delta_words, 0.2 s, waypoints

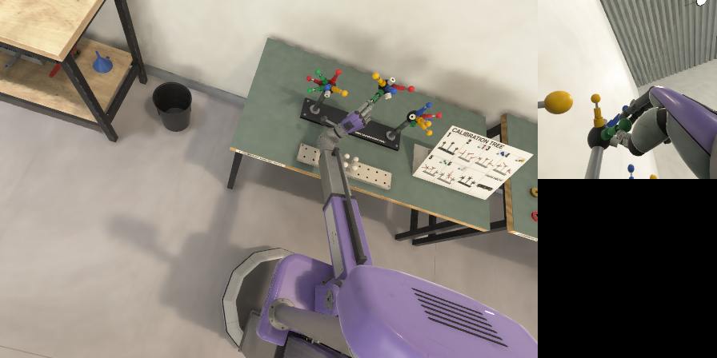R 615 950 708, 69 -26 67, -1 -94 -35, 16, tips 15 32 122, 25 62 123, 6 63 122, -8 28 64, -17 31 56. Base. Camera 1960, 19 92 34, 98 -20 0

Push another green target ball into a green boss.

R right 2 up 1 away 2 close 15t502522491i497487496m500490496r500500499l500500501 B500500500
